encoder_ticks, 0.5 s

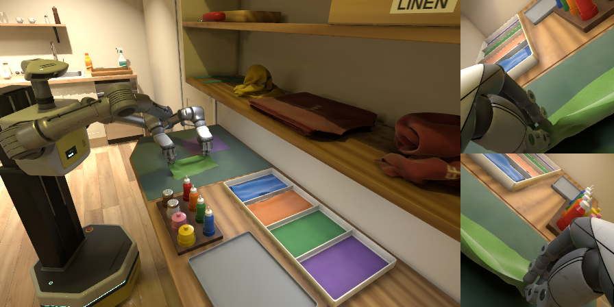R joints 116 10 -104 81 -90 94 -41, 546 84 64, 8 -9 -99, 63 -77 12, 0, tips 18 45 133, 25 59 135, 7 58 134, -11 47 61. L joints 48 43 -26 99 74 -75 -11, 710 181 62, 7 -11 -99, -54 83 -13, 0, tips 18 -44 134, 26 -58 135, 7 -56 135, -11 -46 60. Torso joints 581. Base. Camera 871 -1038 699, -2 89 -46, 100 3 2
3369,2163,868,2973,1022,3115,1585,0,18,45,133,25,59,135,7,58,134,-11,47,61,2596,2535,1757,3176,2885,1198,1920,0,18,-44,134,26,-58,135,7,-56,135,-11,-46,60,581,0,0,2048

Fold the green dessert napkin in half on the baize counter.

3363,2156,870,2967,1024,3111,1586,0,19,58,128,24,51,132,6,52,132,-11,46,61,2597,2537,1751,3173,2883,1192,1919,0,19,-60,128,24,-49,133,6,-50,131,-11,-46,60,581,0,0,2048
